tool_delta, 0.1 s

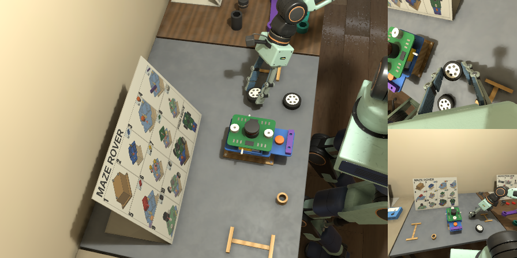R 104 1086 793, -33 89 -31, -41 16 90, 55. Base. Camera 1140, -7 85 52, 100 8 0

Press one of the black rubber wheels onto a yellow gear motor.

R502499499504496516488 B500500500
